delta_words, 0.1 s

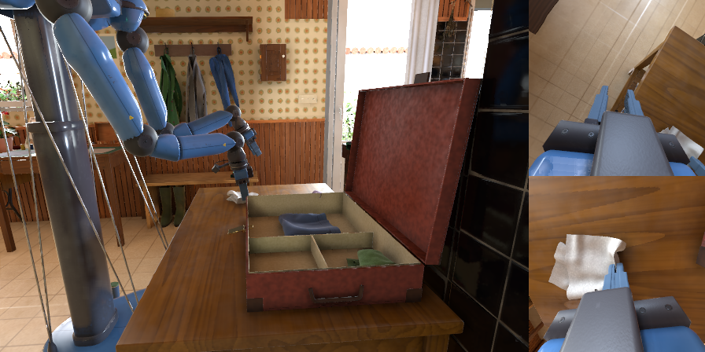R -82 353 1085, 14 98 15, 17 12 -98, 2. L -44 238 1426, 46 86 21, 42 0 -91, 32. Base. Camera 388, -1 24 97, 100 2 0

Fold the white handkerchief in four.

R right 1 down 3 near 2 tipaway 1 open 1 L right 0 B500500500
